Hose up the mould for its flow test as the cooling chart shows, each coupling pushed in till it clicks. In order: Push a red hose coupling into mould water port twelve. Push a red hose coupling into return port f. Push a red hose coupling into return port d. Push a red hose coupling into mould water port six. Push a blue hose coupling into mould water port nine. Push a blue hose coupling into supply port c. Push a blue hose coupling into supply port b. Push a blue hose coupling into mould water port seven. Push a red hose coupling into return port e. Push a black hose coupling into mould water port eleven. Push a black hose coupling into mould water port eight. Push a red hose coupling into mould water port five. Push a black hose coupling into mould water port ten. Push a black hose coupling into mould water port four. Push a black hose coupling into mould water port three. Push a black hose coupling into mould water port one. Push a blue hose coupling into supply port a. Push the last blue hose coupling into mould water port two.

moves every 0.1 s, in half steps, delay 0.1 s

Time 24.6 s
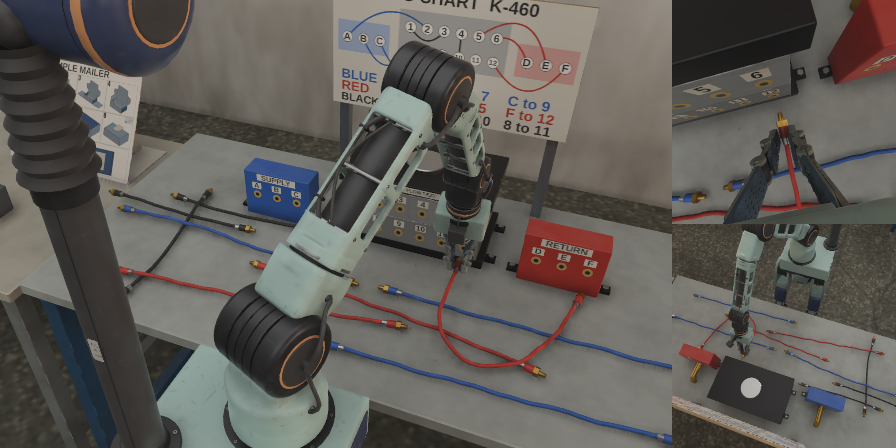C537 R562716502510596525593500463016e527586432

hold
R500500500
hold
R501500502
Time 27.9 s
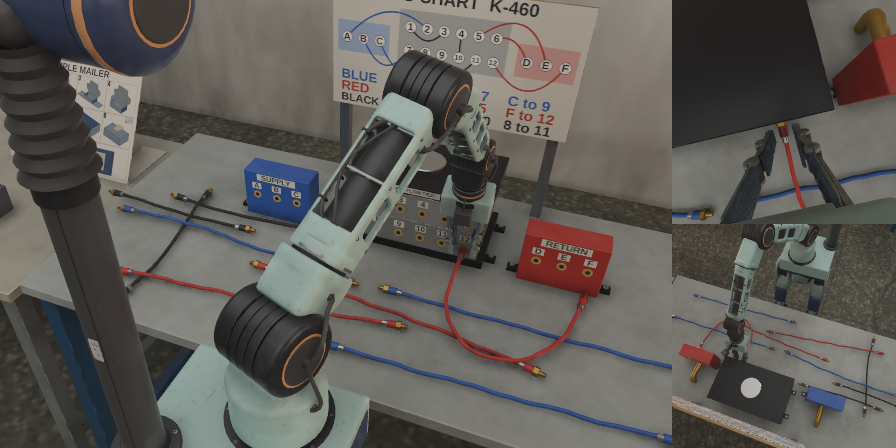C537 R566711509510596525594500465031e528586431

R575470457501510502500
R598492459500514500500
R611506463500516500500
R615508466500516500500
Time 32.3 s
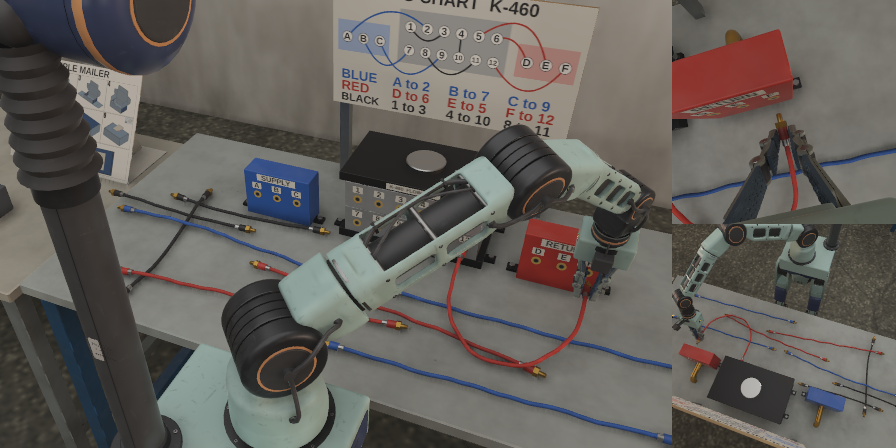C537 R623714479510596526593501464017e555606414

hold
hold
hold
R503500510
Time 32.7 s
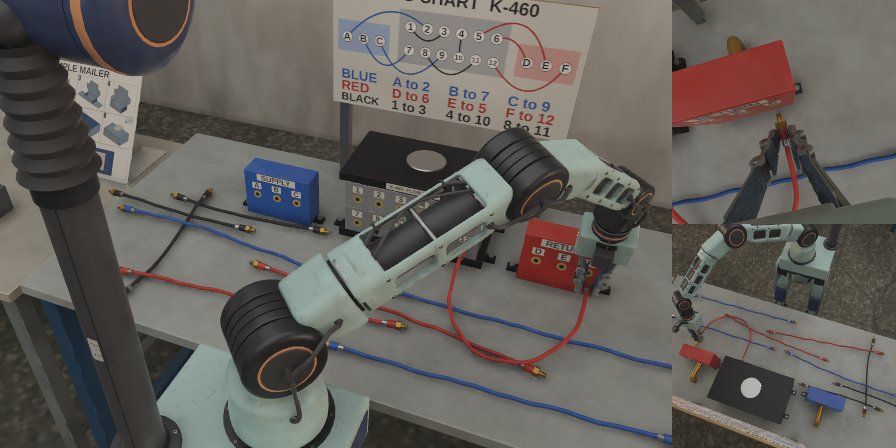C537 R623714480510596526593500463017e555606414

R506502520
R507502526
R507502521
R505500511
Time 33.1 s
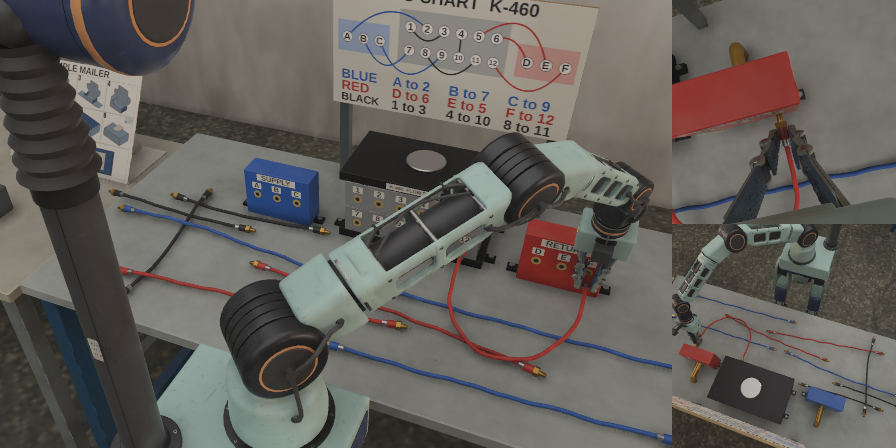C537 R624714485510596525593500463017e556610417

hold
hold
R506500517
R510498528
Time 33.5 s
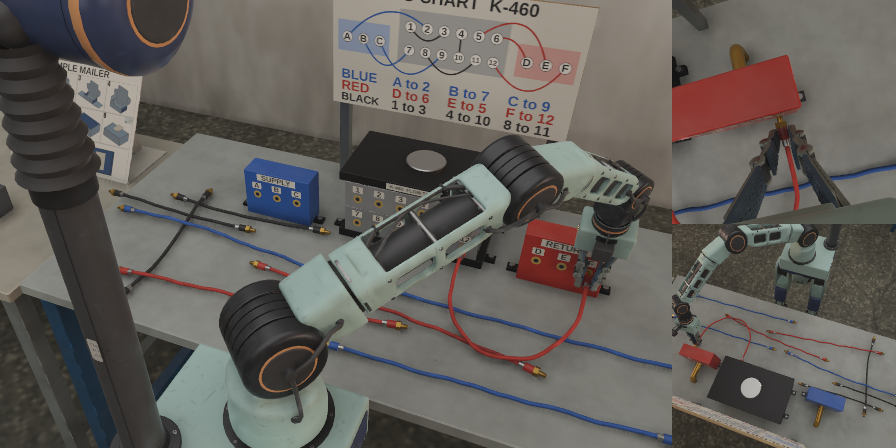C537 R625714485509596526593501463017e556612418

R510498533
R509498531
R510498533
hold
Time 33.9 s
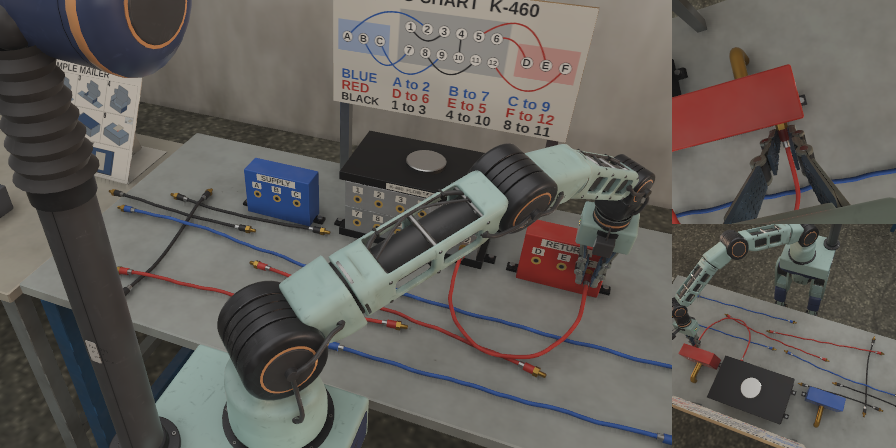C537 R626714488509597523593501463016e556616421

R504496516
R502494508
R498494501
R495496496
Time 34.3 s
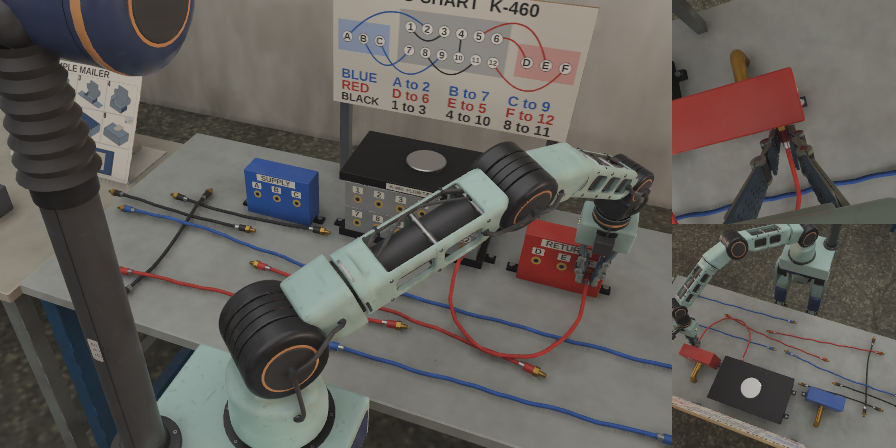C537 R626714488510596525593500463016e556614420

R495496496
hold
hold
R495496496500500500515
hold
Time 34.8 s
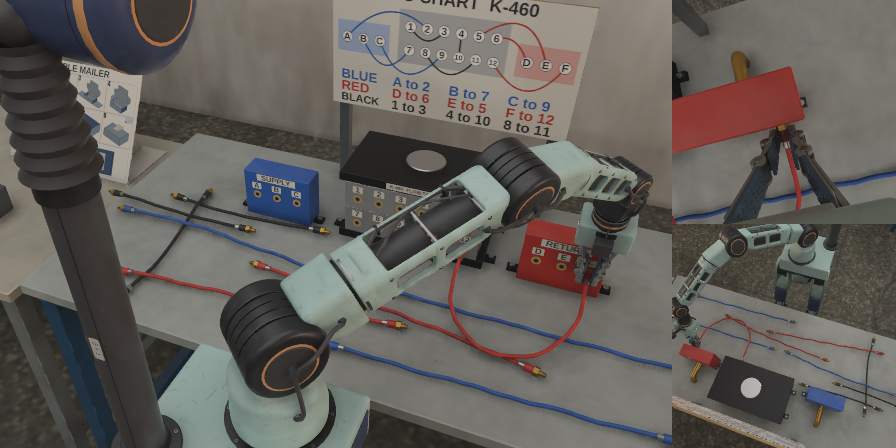C537 R626714488510596526593500463016e555613419

hold
hold
hold
hold
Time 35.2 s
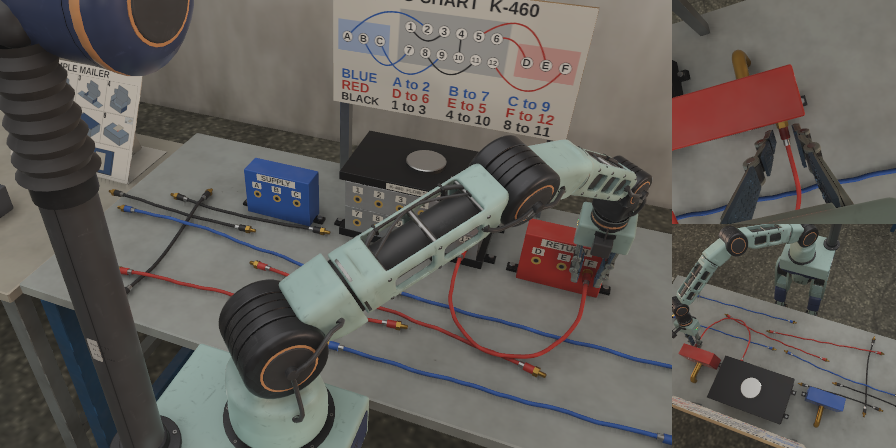C537 R625713487510596526593500463031e555612419

R499488494
R497466486
R489450474500508500500
R478450462500522500500
